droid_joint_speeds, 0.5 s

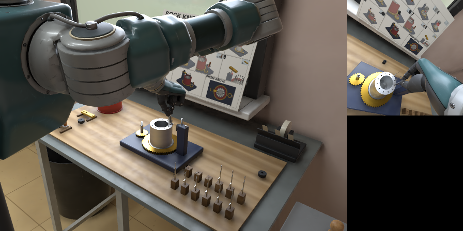R joints 99 27 -125 119 -140 82 -55, 507 -61 172, 12 -5 -99, 94 -32 13, 0, tips 15 41 124, 16 52 126, 6 45 63, -10 43 56, -22 42 51. Torso joints 811. Base. Camera -275 -455 636, 79 38 -48, 45 -89 4

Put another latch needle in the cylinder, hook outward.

[0.02, 0.00, 0.01, 0.01, 0.02, 0.00, -0.01, 1.00, -0.006, -0.031, 0.008, -0.004, 0.032, 0.010, 0.000, 0.000, 0.000, 0.000, 0.000, 0.000, 0.000, 0.000, 0.000, 0.000, 0.000, 0.000, 0.000]
